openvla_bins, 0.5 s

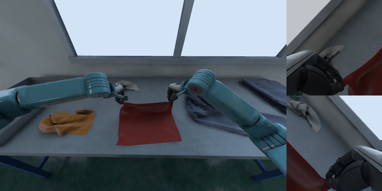R 158 24 533, -1 71 71, -20 -69 69, 0, tips 15 44 122, 23 55 125, 5 52 123. L -124 33 518, 1 71 71, -7 71 -70, 0, tips 18 -42 123, 24 -55 125, 5 -53 124. Base. Head 0 40. Camera 466, 0 -77 -64

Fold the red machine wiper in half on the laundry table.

130 149 103 138 127 130 0 128 128 128 128 128 128 128 128 128 131 148 102 137 129 128 0 128 128 128 128 128 128 128 128 128 128 128 128 128 128
